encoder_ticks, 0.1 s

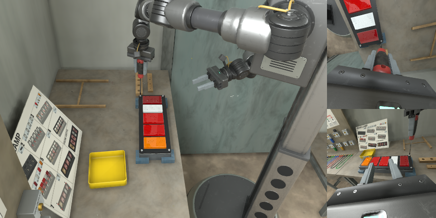R joints 29 29 -120 115 65 -18 18, 334 -15 200, 69 69 -21, 71 -71 0, 41. L joints 84 -12 -121 45 -64 16 -115, 599 8 202, 0 0 -100, 100 5 0, 32. Torso joints 943. Base. Camera 94 1015 967, 27 -70 -66, -91 -40 6
2375,2382,686,3355,2790,1847,2252,41,3003,1914,672,2562,1323,2227,741,32,943,0,0,2048

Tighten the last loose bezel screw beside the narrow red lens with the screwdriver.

2374,2382,686,3354,2790,1848,2251,41,2977,1918,752,2524,1268,2166,988,0,943,0,0,2048
